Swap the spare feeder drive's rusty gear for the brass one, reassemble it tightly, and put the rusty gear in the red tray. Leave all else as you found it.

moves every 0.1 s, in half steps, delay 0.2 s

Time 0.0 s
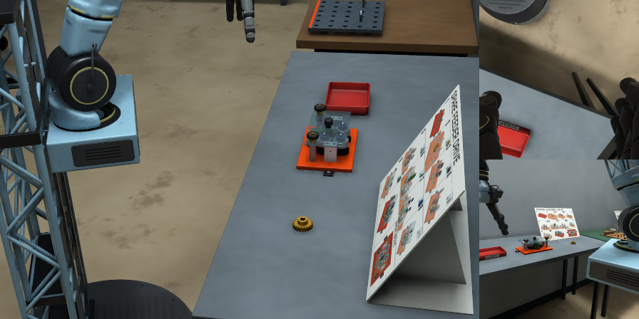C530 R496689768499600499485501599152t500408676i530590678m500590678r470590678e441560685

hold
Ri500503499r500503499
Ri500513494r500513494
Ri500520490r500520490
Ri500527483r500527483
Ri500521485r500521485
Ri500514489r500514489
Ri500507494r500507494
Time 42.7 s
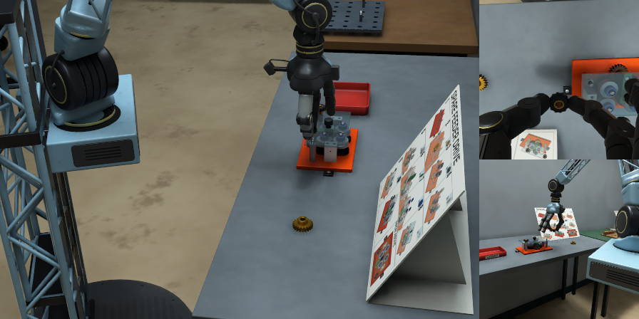C530 R530704635500600500537500593022t500476675i530595676m500522677r470595676e440561623

R499526492500590500500
R499528494500590500500
R497530494500590500500
R497532494500588498500
R499532496500588500500
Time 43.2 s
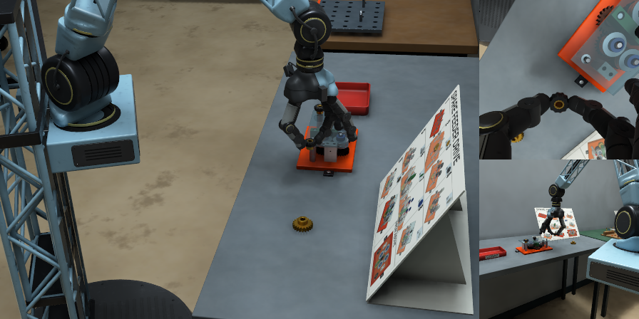C530 R529711633499600500594500533022t500476675i530595676m500522677r470595676e445562629

R499536496500590500500
R499544496500590500500t500512496i500499500m500479492e532512513
R497550496500586498500e536516511
R500554498500566498500
R500552500500542500500
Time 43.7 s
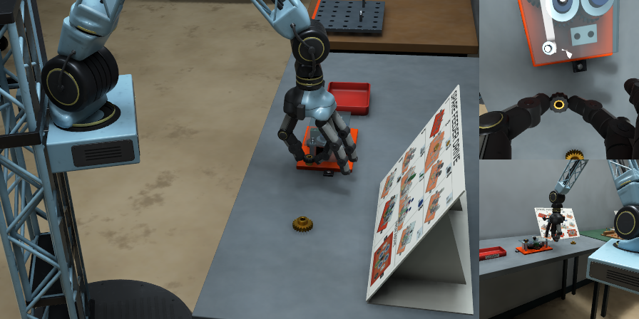C530 R529721632499600500588501452022t500476675i530595676m500522677r470595676e452564634

R500540500500520500500
R500524498
R498510500
hold
hold
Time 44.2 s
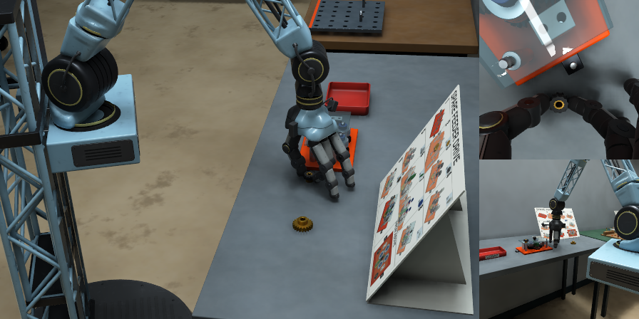C530 R529731631499600500571501430022t500476675i530594676m500522677r470595676e461568635

R500502500500500500500t500509497m500485495
Rt500503499m500496499
Rt500499500m500501500
R498502500500500500500
Rt500499500
R500500500t500499500m500500499
R500498500t500496500i500502499m500503500r500502499
R500492500t500493500i500513494m500507500r500512494
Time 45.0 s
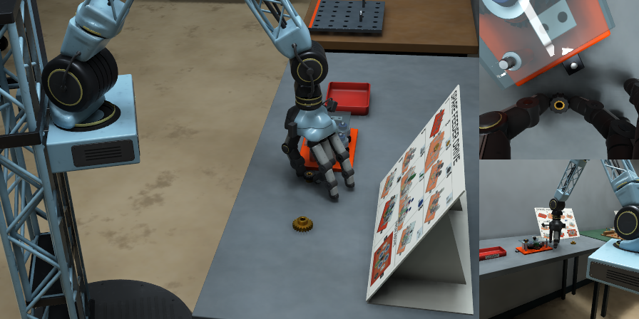C530 R529732632500600500571500430026t500474675i530594676m500524678r470595676e461568635

R500478500i500520489r500517491
R500462502500502500500r500520487
R502436510500514500500i500516489r500517488
R503416522500530500500i500512491
R508416541500550500500i500508493r500507494
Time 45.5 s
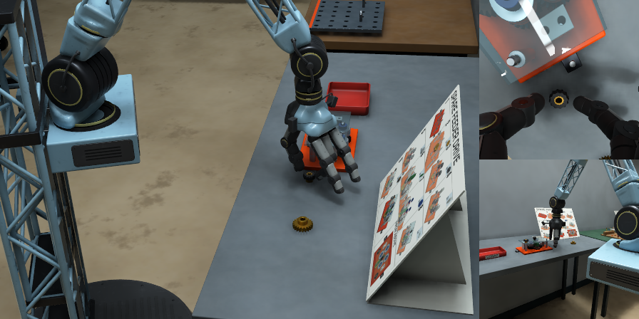C530 R529727632500600500571500429039t500468675i530611667m500530678r470611668e458566636

R512430555500566502500i500503497r500504497
R513446561502574502500i500504496
R511460561502576500500i500505496r500501499
R511470559500574500500r500501499
R515476558500574502500e496498527
